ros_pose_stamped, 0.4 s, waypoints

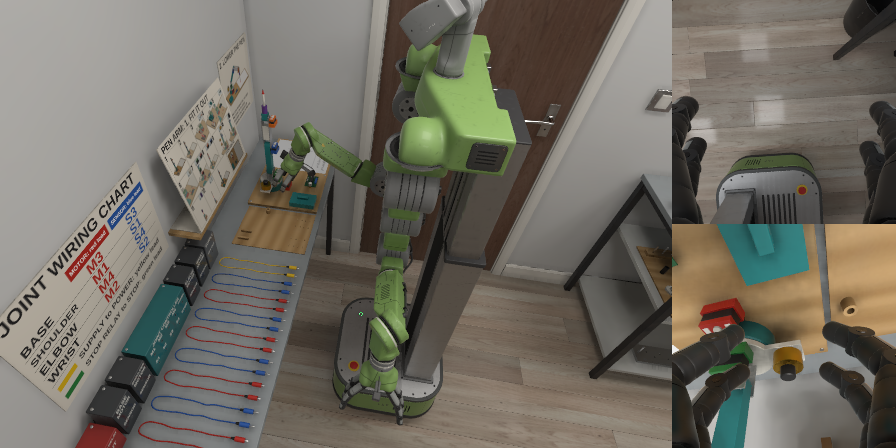R 509 -265 97, 39 -9 -92, 24 97 0, 59, tips 18 -38 146, 18 38 147, -18 38 146, -18 -38 147. L 88 490 22, 3 34 -94, 100 -9 0, 126, tips 18 74 147, 18 -74 147, -18 -74 147, -18 74 147. Base. Camera 157 902 1082, 8 -70 -71, -99 -16 4
right_pose: {position: {x: 0.5087, y: -0.2650, z: 0.0971}, orientation: {x: 0.119, y: 0.971, z: -0.024, w: 0.204}}
right_gripper: {position: 0.0594}
right_thumb: {thumb_x: 0.0180, thumb_y: -0.0377, thumb_z: 0.1462}
right_index: {index_x: 0.0184, index_y: 0.0377, index_z: 0.1466}
right_middle: {middle_x: -0.0184, middle_y: 0.0376, middle_z: 0.1464}
right_ring: {ring_x: -0.0184, ring_y: -0.0375, ring_z: 0.1465}
left_pose: {position: {x: 0.0879, y: 0.4904, z: 0.0217}, orientation: {x: -0.727, y: -0.664, z: -0.128, w: 0.120}}
left_gripper: {position: 0.1261}
left_thumb: {thumb_x: 0.0184, thumb_y: 0.0740, thumb_z: 0.1466}
left_index: {index_x: 0.0184, index_y: -0.0741, index_z: 0.1465}
left_middle: {middle_x: -0.0184, middle_y: -0.0741, middle_z: 0.1465}
left_ring: {ring_x: -0.0184, ring_y: 0.0741, ring_z: 0.1465}
base: {forward: 0.0000, left: 0.0000, turn_left: 0.000}

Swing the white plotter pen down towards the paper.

right_pose: {position: {x: 0.5415, y: -0.2397, z: 0.0511}, orientation: {x: 0.132, y: 0.969, z: -0.025, w: 0.207}}
right_gripper: {position: 0.0598}
right_thumb: {thumb_x: 0.0180, thumb_y: -0.0379, thumb_z: 0.1462}
right_index: {index_x: 0.0184, index_y: 0.0378, index_z: 0.1467}
right_middle: {middle_x: -0.0184, middle_y: 0.0377, middle_z: 0.1464}
right_ring: {ring_x: -0.0184, ring_y: -0.0379, ring_z: 0.1466}
left_pose: {position: {x: 0.0882, y: 0.4903, z: 0.0217}, orientation: {x: -0.727, y: -0.664, z: -0.128, w: 0.120}}
base: {forward: 0.0001, left: -0.0002, turn_left: 0.000}
